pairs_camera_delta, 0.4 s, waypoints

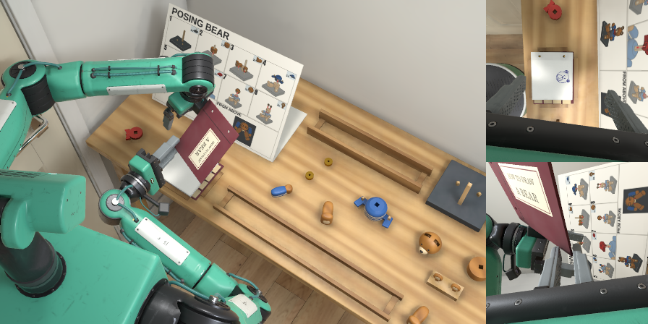R -163 -42 1522, 61 -69 39, 9 55 83, 16. L -143 -126 1599, -21 33 92, 72 -59 38, 110. Base. Camera 1522, -4 -51 -86

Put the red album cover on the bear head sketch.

R: position x=+4 y=+47 z=+79 rotation rx=-2.4 ry=-1.3 rz=+0.1 grip=-16 | L: position x=+2 y=-2 z=-6 rotation rx=-1.5 ry=+0.2 rz=-0.4 | base forward=+0 left=+0 turn_left=+0.0
